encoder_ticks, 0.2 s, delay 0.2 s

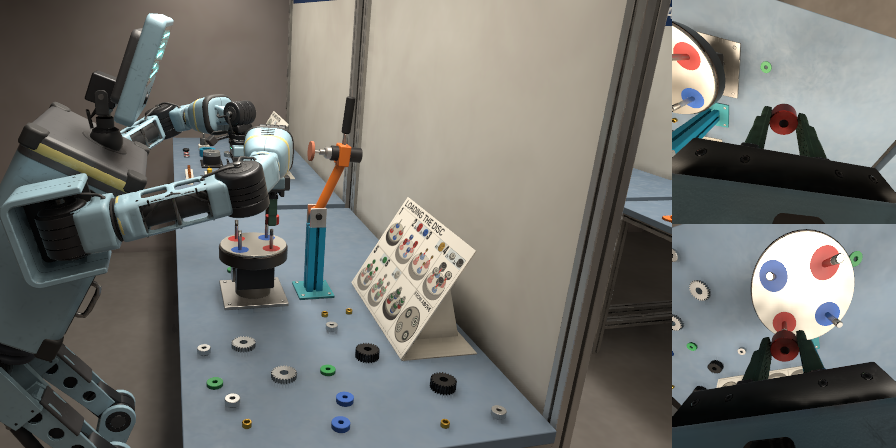R joints 130 5 -86 78 -79 98 -105, 502 36 234, 0 0 -100, 0 100 0, 35. L joints 142 59 -95 110 -73 100 -128, 454 305 255, 0 0 -100, 0 100 0, 35. Torso joints 392. Base. Camera 247 -1392 719, 27 91 -32, 96 -27 6
3530,2099,1075,2934,1146,3162,849,35,3663,2725,968,3304,1216,3190,589,35,392,0,0,2048

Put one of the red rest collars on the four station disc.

3520,2103,1070,2945,1139,3152,855,0,3663,2725,968,3304,1216,3191,589,0,392,0,0,2048
